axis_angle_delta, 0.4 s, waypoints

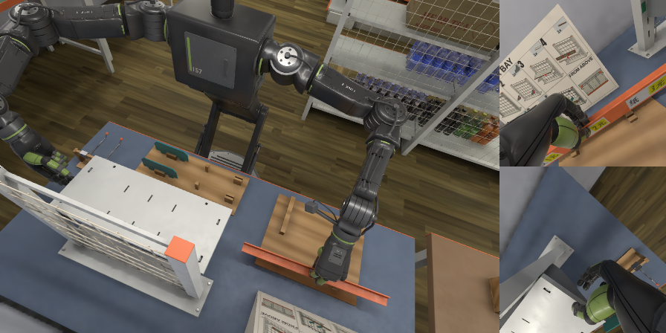R 547 -206 991, 1 92 -39, 4 -39 -92, 30, tips 15 24 124, 23 69 126, 6 69 126, -10 40 66, -22 40 59. L 485 504 895, -1 0 -100, -100 -1 1, 0, tips 15 -39 124, 23 -52 125, 5 -52 124, -10 -42 56, -22 -41 51. Base. Camera 734 313 1632, -55 -11 -83, -36 93 11

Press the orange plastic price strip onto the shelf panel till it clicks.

right position: 0.0 0.0 0.0; gripper: 3.0; thumb: 0.0 0.0 0.0; index: 0.0 0.0 0.0; middle: 0.0 0.1 0.0; ring: 0.0 0.0 0.0; little: 0.0 0.0 -0.1
left position: -0.1 0.0 0.5; rotation: -0.60 0.72 -0.35 0.1; thumb: 0.2 -2.1 -0.9; index: -0.2 0.9 -0.4; middle: 0.0 0.9 -0.5; ring: 0.0 0.0 0.0; little: 0.0 0.0 0.0
base: 0.0 0.0 0.0
